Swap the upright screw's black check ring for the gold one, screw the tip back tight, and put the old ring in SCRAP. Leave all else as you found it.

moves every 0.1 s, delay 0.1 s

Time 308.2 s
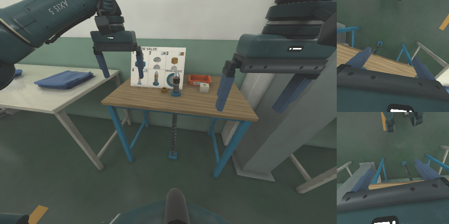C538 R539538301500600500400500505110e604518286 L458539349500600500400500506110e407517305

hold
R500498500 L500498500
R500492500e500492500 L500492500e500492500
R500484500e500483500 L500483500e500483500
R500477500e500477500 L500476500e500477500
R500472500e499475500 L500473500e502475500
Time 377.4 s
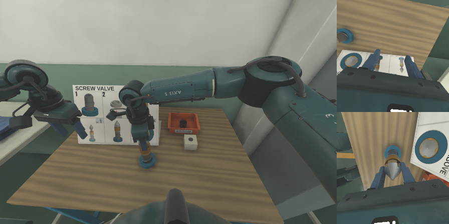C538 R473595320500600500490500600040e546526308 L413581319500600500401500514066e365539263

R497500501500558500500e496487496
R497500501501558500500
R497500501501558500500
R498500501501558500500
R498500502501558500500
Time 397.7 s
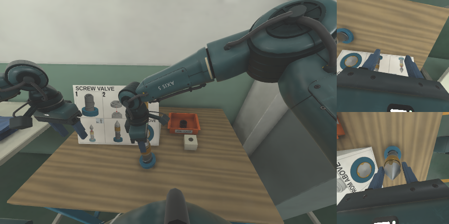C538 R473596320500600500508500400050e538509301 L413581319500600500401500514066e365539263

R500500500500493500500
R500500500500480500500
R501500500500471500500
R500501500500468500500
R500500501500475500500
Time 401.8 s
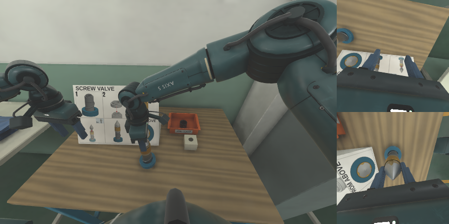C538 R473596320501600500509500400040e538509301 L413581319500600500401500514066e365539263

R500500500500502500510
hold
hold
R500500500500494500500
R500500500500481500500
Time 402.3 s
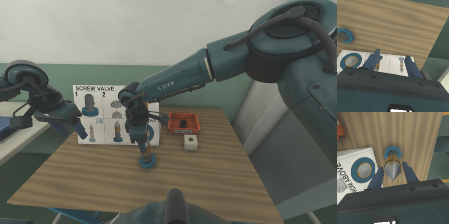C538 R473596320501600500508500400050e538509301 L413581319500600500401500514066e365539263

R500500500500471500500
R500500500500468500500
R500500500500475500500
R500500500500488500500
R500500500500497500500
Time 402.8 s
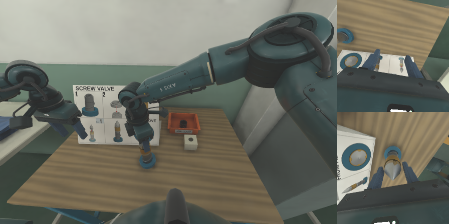C538 R473596320500600500551500414050e540512303 L413581319500600500401500514066e365539263

hold
hold
R500500500500503500479
R500500500500509500500
R500500500500527500500
R500500500500542500500
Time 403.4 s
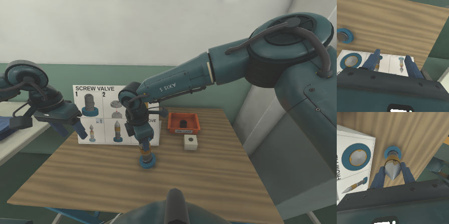C538 R473596320500600500547500412040e540512302 L413581319500600500401500514066e365539263

R501500500500534500500
hold
hold
hold
R500500500500502500525
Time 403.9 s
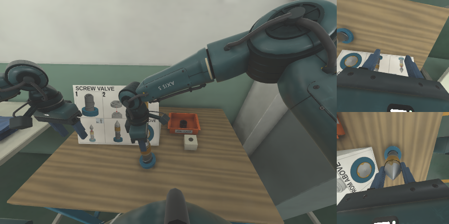C538 R473596320500600500508500400040e539509301 L413581319500600500401500514066e365539263

hold
hold
hold
hold
hold
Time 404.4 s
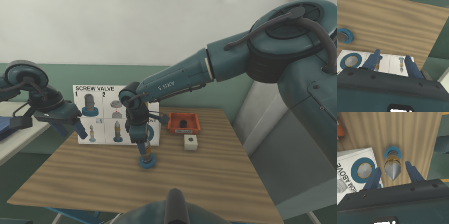C538 R473596320500600500507500400065e538509301 L413581319500600500401500514066e365539263

R500494499
R500484499500499500500
R500470500
R500458500500498500500
R508455498
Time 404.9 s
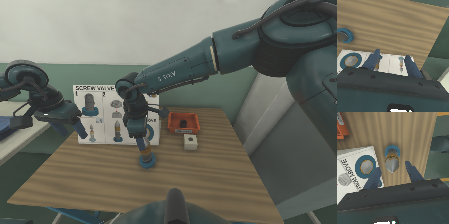C538 R473587320500600500508500400065e540506299 L413581319500600500401500514066e365539263

R523461496500498500500
R537473492500498500500
R545487487500497500500
R548496484
R549499484500498499500
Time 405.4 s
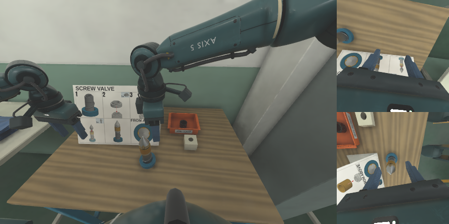C538 R489572316500600501512501401065e555496294 L413581319500600500401500514066e365539263

R548499484500498499500
R546500485499498500500
R539501488499499500500
R528501491
R516499495500499499500
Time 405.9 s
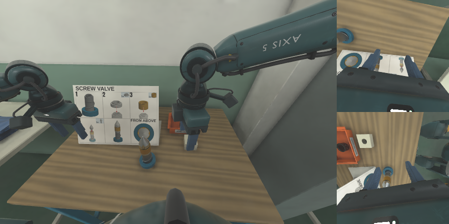C538 R512572308500600500515500401065e578494287 L413581319500600500401500514066e365539263

R507499498
hold
hold
hold
hold
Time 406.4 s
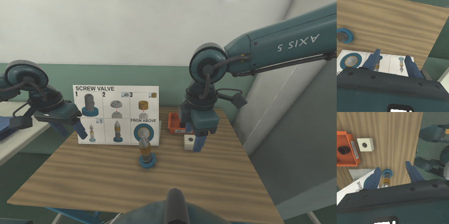C538 R515572307500600500516500401065e582494285 L413581319500600500401500514066e365539263

hold
hold
hold
hold
hold
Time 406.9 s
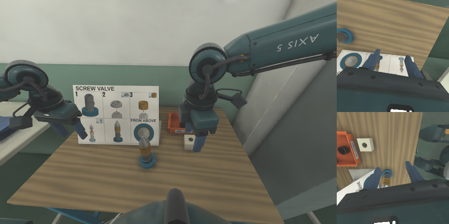C538 R514572307500600500516500401065e582494285 L413581319500600500401500514066e365539263

done
